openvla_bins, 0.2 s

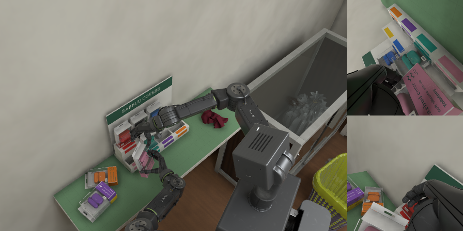R -141 114 1342, -19 78 59, -91 -37 20, 56, tips 13 5 104, 18 74 106, 4 74 105, -10 74 102, -23 75 92. L -120 209 1417, -94 -16 32, -33 71 -62, 81, tips 12 15 101, 17 -84 106, 3 -81 106, -10 -82 102, -23 -79 90. Base. Camera 2207, 3 -65 -76

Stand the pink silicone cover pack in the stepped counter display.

128 128 127 127 128 128 179 128 128 128 128 128 128 128 128 128 128 128 128 128 128 128 128 128 128 128 128 128 224 128 128 128 128 128 128 128 128 128 128 128 128 128 128 128 128 128 128
